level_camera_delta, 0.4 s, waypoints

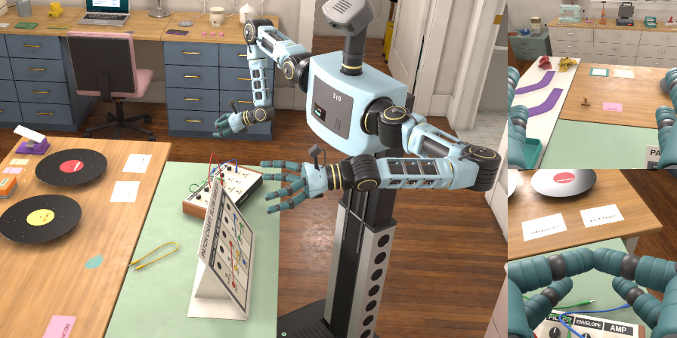R -125 1099 2000, -85 44 28, 31 1 95, 0, tips 19 -5 110, 19 7 110, -19 25 129, -19 -25 129. L 53 743 1079, -99 15 -6, -6 0 100, 112, tips 19 66 131, 19 -66 131, -19 -66 131, -19 66 131. Base. Camera 1374, 1 54 84, 100 -2 0

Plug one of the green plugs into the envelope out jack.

R446551461474472459523t500486499i500513499m500495480r500505480 L500500500500500500500 B500500500
